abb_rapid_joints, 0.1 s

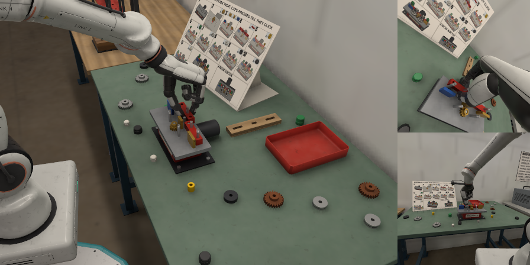R joints -33 -2 124 -51 38 41, 526 218 93, 2 -16 -99, 99 16 0, 6, tips 21 46 176, 23 84 178, 9 63 92, -14 60 81, -30 59 74. Torso joints 392. Base. Camera 358 -676 755, 17 75 -64, 98 -22 0
MoveAbsJ [-33.1,-2.2,123.9,-51.1,38.2,41.2], vmax, fine, tool0;
g_MoveTo 5.7;
Set_thumb [21.4,46.3,176.2];
Set_index [22.7,83.6,178.1];
Set_middle [9.1,62.9,91.5];
Set_ring [-14.5,59.8,81.4];
Set_little [-30.5,58.6,74.1];
Set_torso [392.1];
Set_base [0.0,0.0,0.0];

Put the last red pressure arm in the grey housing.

MoveAbsJ [-33.0,-2.1,123.9,-51.1,38.2,41.2], vmax, fine, tool0;
g_MoveTo 9.0;
Set_thumb [21.4,43.4,176.5];
Set_index [22.6,86.2,178.3];
Set_middle [8.9,62.8,91.9];
Set_ring [-14.3,59.6,81.2];
Set_little [-29.6,58.1,74.6];
Set_base [-0.1,0.1,0.0];
